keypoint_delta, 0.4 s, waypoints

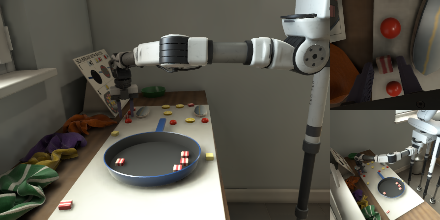R -185 362 1061, -1 100 0, 98 1 19, 37. Base. Camera 391, -2 31 95, 100 6 0

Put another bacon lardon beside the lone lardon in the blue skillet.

R500503500518500503483500496 B500500500
